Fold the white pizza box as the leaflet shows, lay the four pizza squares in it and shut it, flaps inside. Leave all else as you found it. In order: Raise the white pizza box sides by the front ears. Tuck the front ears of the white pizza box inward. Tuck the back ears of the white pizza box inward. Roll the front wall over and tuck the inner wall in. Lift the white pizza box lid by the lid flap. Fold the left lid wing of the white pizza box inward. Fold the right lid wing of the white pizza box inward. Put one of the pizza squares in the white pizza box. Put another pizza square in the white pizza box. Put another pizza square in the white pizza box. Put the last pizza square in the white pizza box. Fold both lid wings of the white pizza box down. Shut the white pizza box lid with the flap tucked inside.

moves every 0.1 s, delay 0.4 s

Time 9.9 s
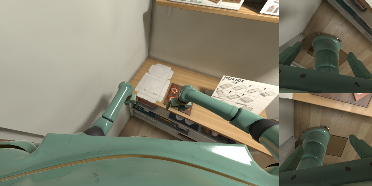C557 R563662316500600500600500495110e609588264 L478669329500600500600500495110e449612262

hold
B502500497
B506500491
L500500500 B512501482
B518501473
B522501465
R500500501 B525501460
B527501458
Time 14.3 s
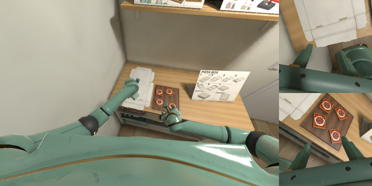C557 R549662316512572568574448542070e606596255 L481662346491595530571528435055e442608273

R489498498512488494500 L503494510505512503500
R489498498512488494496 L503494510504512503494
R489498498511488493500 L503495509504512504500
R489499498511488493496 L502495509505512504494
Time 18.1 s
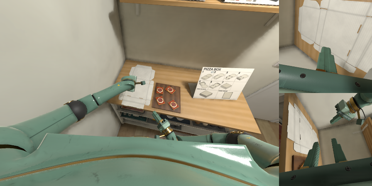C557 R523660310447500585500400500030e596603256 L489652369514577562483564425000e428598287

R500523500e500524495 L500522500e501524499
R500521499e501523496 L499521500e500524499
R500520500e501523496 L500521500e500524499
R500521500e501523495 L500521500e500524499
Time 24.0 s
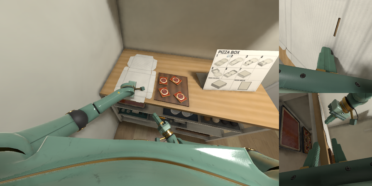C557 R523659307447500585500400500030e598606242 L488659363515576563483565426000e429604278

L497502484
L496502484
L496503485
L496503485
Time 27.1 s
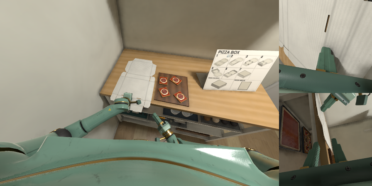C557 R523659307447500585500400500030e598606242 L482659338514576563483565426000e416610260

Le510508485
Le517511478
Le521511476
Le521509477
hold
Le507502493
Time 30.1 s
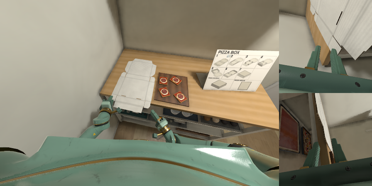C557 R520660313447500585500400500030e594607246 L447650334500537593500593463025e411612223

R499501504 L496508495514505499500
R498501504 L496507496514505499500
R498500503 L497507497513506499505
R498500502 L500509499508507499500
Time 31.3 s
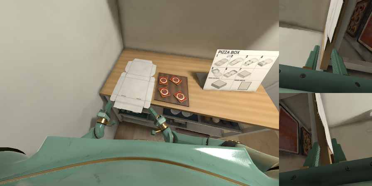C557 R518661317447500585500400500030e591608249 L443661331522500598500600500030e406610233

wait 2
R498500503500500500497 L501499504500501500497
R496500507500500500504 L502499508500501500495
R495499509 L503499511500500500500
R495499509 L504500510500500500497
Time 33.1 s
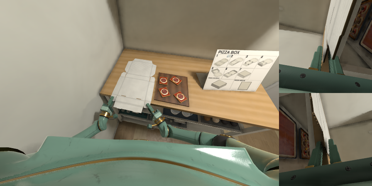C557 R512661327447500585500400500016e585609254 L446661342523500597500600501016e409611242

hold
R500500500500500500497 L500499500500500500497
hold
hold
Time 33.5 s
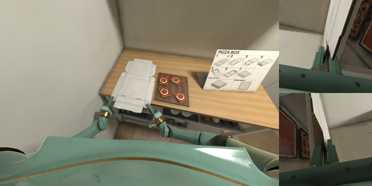C557 R512661327447500585500400500011e585609254 L446661342523500597500600500011e409612242

hold
hold
L500501500499500500504
hold
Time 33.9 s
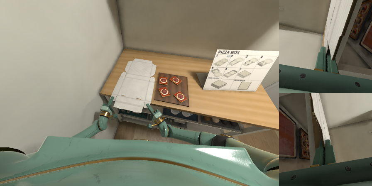C557 R512661327447500585500400499002e584609254 L446661342523499597500600501002e409611242

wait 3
R499499500499500498500 L500499500500500502500
R499498500498500496500 L500497500501500504500
R499497500498500494500 L500495500501500507500
R500496500498500491500 L500494500502500509500
R499496500498500489500 L501495500503500511500
R499497500497500487500 L501496500504500513500
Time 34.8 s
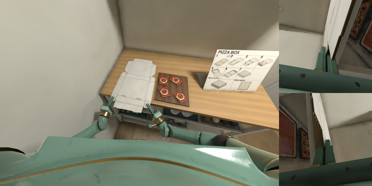C557 R512661327447501585498400500002e585609254 L446661342523500597498600501002e409611242

R499497500497500486500 L501496499504500515500
R499497500497500485500 L501496499504500515500
R499498500497500485500 L501497499504500515500e504502494
R499498501497500485500 L501497500504500515500
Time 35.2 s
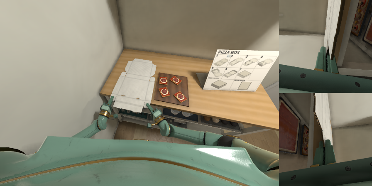C557 R512659327448511585485401504002e589607253 L446659342523500597485599503002e408611241

R499497501497500485500 L502497500504499515500
R499497501497500485500e503495509 L502496500504500514500
R499497500497500485500 L502496499504500514500
R499498501497500485504 L502496499504500515500
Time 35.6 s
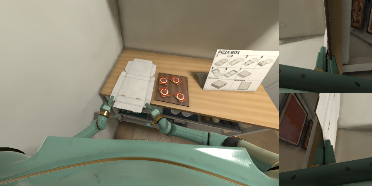C557 R512658327452525584466406508002e592606252 L447658342523500597465593508002e408611239

R499499501497500486500 L502497499504500514500
R498499500497500487500 L501497500503501513500
R498499500497500488500 L501498500503501511500
R499499500498500490500 L502498499503500510500
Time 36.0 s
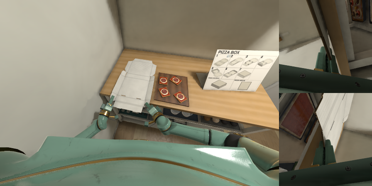C557 R511657327459538583447416513002e594605254 L447657342522500597447584512002e410612237

R500499501499499494500 L502498499502500506500
R500499500
R500499500500500499500
L500500500
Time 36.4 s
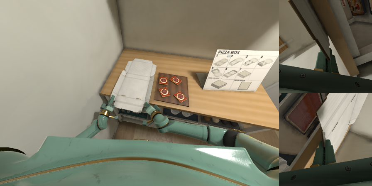C557 R511657327466548581434427516003e593604258 L448656342523500597434573515002e410612236

R499500500
R499500500500500498500 L500500500501500502500
R499499500499500495500 L501499499502500506500
R499498500498500490500 L502497499502500510500
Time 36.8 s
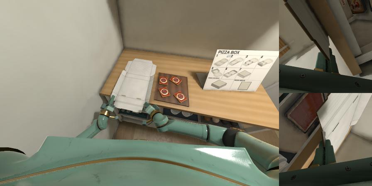C557 R511656327467550580431429516002e592603259 L448655342523500597431571516002e410612236

R498498501497500486500 L503497499503500513500
R498498501497500484500 L503497499504501516500
R497498500496499483500 L503497499505501517500
R497498500496499483500 L503498499504501517500
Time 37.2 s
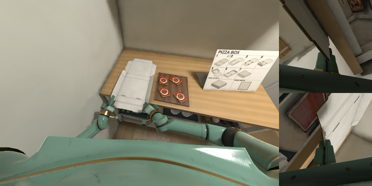C557 R510656327470552580428432517002e592603260 L448655342522500597428567517002e410612236

R497499500496499483500e482501511 L503498499504501517500
R497499501496500483500 L504498499505501517500
R498499501496500483500 L505498499505501516500
R497499501496500483500 L505498499504501516500
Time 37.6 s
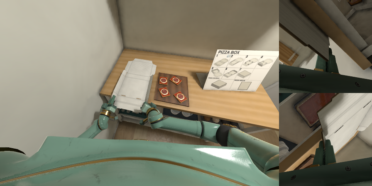C557 R509656327482561577415451520002e587604263 L450654342522500598415549519002e412613234

R497499500496499483500 L504498499504501517500
R497499500496499483500 L504498499504501517500
R498500501496500483500 L505498499504501517500e507503495
R497500501496500484500 L504499498504500516500
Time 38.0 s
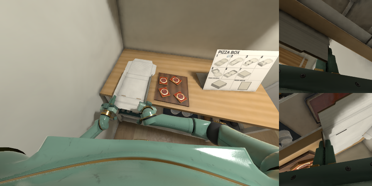C557 R508655327498568573406473522002e579605267 L451654341522500597406527522002e414613233

R497499501497500484500 L504501498504500516500
R498499500497499483500 L504500499505501517500
R498499501497499484500 L504500499504501516500
R497500501497500485500 L503500499504501515500
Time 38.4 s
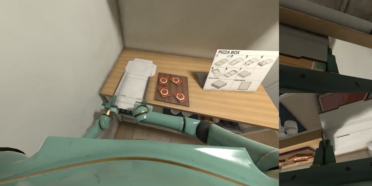C557 R507655328515571569403498523002e569606268 L453653341522501597403502522002e416614231

R498500500497500487500 L503500499503501513500
R498500499497500488500 L503500499503501512500
R499500500498500491500 L502500499502500509500
R499501500499500493500 L501500499502500507500e498499502
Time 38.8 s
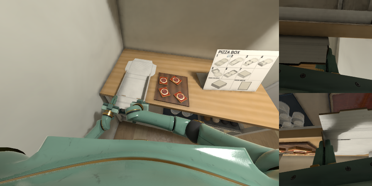C557 R506655328530569566405521522002e559607268 L454654341522500598405479522002e419615230

hold
hold
hold
hold
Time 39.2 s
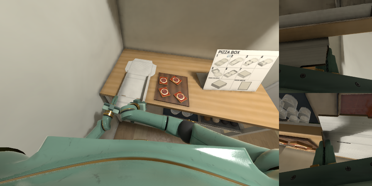C557 R505655328541566563409535522002e550606268 L455654340522500597409465521002e421615230

hold
R501499500501500503500 L499499500499500497500
R501498500502500507500 L499499500498500493500
R502498499502500511500 L498499500498500489500
R502499499503500512500 L498499501498500487500
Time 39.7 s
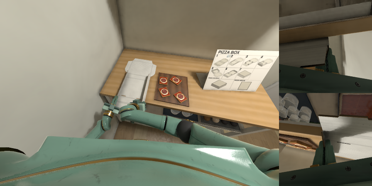C557 R505656328542565563410537521002e549606269 L455654340523500597410463521002e419615230

R503499499503500512500e522500502 L498498501497500487500
R503499500503500511500 L498499500497500489500
R502499500502500509500 L499500499498499492500
R501499500502500506500 L499500499499499495500
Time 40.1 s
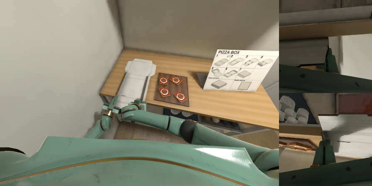C557 R506655328535568564406528522002e554607268 L455654340523500597407472522002e418615231

hold
L500499500500500499500
hold
hold
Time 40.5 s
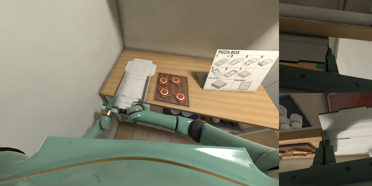C557 R507655328523570567403511522002e562606269 L454653341523500597403489523002e416614231

hold
hold
hold
hold
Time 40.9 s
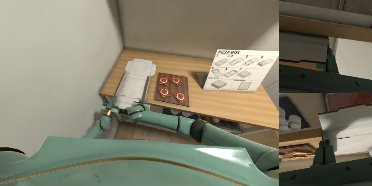C557 R507655328522570568403509522002e563607269 L454653341522500598403491522002e417614231

hold
hold
hold
hold
hold
R500499500500500500500
hold
hold
R500500499
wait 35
L501500499501501505500
L502500499502501510500
L503500499503500514500
L503500499504500516500
L504501498504500516500
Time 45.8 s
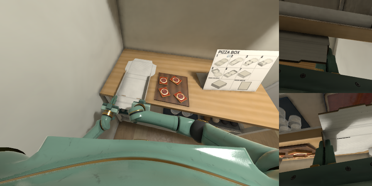C557 R507655328522570568403508523002e563607269 L454653341522500597403491522002e417614231

L504501499504500517500
L504501499504500517500
L504501499504501517500
L504502499504501516500
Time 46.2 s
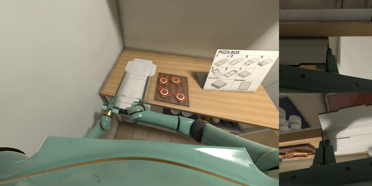C557 R507655328522571567403508523002e563607269 L455654340522500597406474522002e418615231

L503502499504500514500
L502501499503500511500e500500501
L502500499502501509500
hold
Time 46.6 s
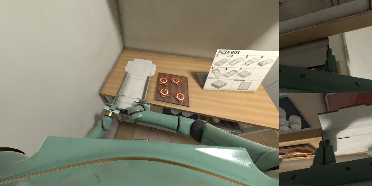C557 R507655328522571567403509523002e563607269 L456654340522500597415451520002e421615230

hold
hold
hold
hold
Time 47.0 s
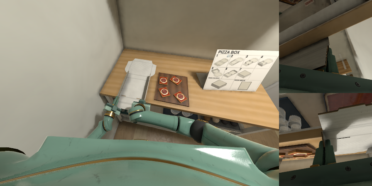C557 R507655328522570568403508523002e563607269 L457655340522500597425437518002e421615230

L501499499
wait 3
Re500497504
Re501494510
Re502491514
R500500500500500498500 L500499499500500497500
R500500500499500497500 L499498500498500491500
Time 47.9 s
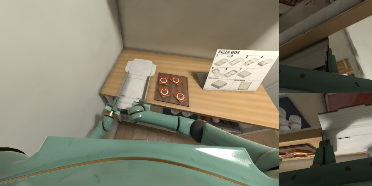C557 R507655328522570568403509523002e563607269 L457655340523500597425436518002e421615230

R500500500499500495500 L499497500497501486500
R500499500498499492500 L499497500497501483500
R500500500497499489500 L499497500496500482500
R500500499497500487500e482498503 L499497500496501482500
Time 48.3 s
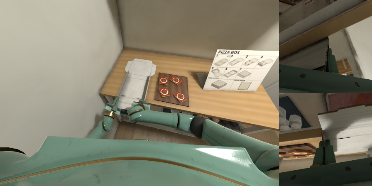C557 R507655328523570567403510523002e563604272 L457655340522500598423439517002e421615230

R500500499497500486500 L499498500496501482500
R500500500496499484500 L499498501496501482500
R501501500496499483500 L500498501496500481500
R501501500496500483500 L500499500496500481500
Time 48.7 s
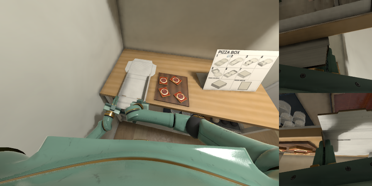C557 R507655328532569565405523522002e559604272 L457654340522501598410460520002e420615230

R501501499496500484500 L500499499496501483500
R500501499496500485500 L499499499497501485500
R500501499497499488500 L499499500498500488500
R500501500498500491500 L500499500499500492500
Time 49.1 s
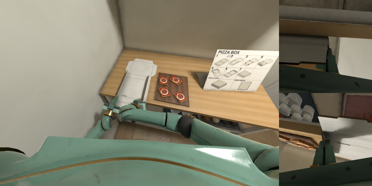C557 R507656328547563562413545520002e550603273 L456653340522500598403487522002e417614231

R501500500499500494500 L501499500500500496500
R500499500499500497500 L500499500500500498500
L500499500
hold
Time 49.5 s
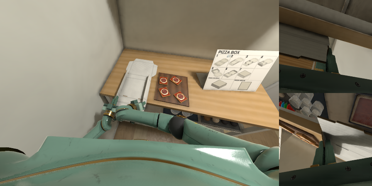C557 R507656328558556559423561518002e541602272 L456653340522500597403508522002e416614232

hold
R501500499501500505500 L501499500501500501500
R502499499503500511500 L501499499501501502500
R503499499504500516500 L501499499501501503500
R503498499504500517500 L501499499501500503500
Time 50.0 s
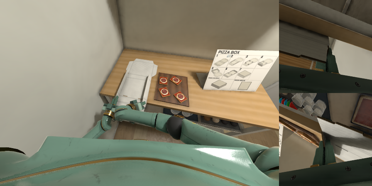C557 R507656328560554559425564518002e538601272 L456653340522500597403511522002e415614233

R503498499504500518500 L501500499501499503500
R503498499504500518500
R503499499505500518500 L501499499501500502500
R503499499505500518500 L501499499501500502500
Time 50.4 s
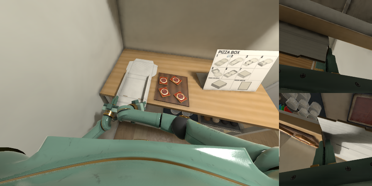C557 R508656328552560561417552519002e545603272 L456653340523500597403508523002e415614233

R503499499504500517500
R503498499504500516500e526496502 L500500500500500501500
R502499499503500514500
R502499500503500512500
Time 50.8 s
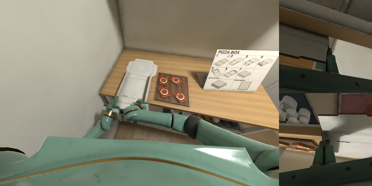C557 R509655327535568565406527522002e559605272 L456653340523500597403505523002e415614232

R501500500502500507500
hold
hold
hold
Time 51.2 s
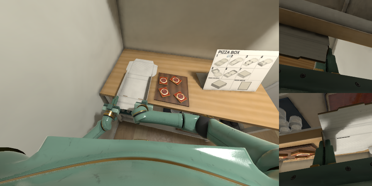C557 R510655327518571568403503522002e570603273 L456653340523500597403503523002e415614233

hold
L501499499
Le494499504
Le489497509
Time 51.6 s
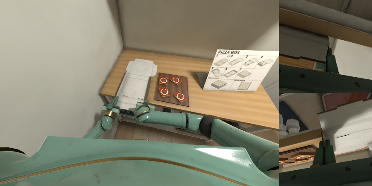C557 R511655327514571569403497523002e573603273 L456653340523500597403503523002e415614232

Le486495512
hold
Le494498506
hold
hold
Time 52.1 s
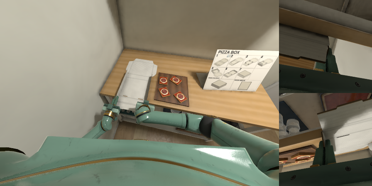C557 R511655327514571569403497523002e572603273 L456653340522500597403503522002e413613234

hold
hold
Le493497508
Le489495513
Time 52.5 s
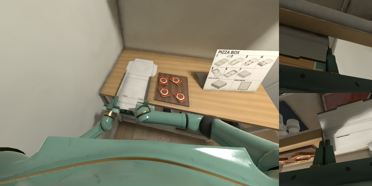C557 R511655327514571569403497523002e572603273 L456653340522500597403503522002e411612236

Le489495513
L500500500
hold
hold
R500501499500500499500 L501501500500500501500
